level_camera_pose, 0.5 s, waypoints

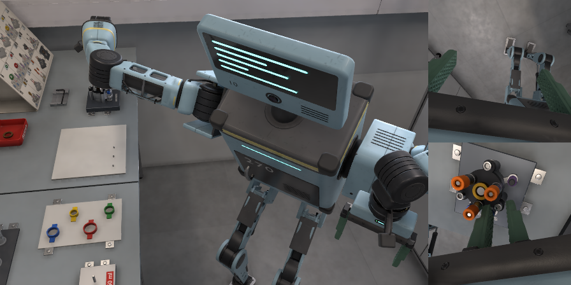R -402 866 1325, -8 98 -19, -60 10 79, 19. L 340 707 484, 0 100 0, -85 0 53, 110. Base. Camera 951, 2 66 75, 100 -3 0
R399716581492598481440510579019 L585677371500600500415500553110 B500500500

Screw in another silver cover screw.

R399717582492598481401490488014
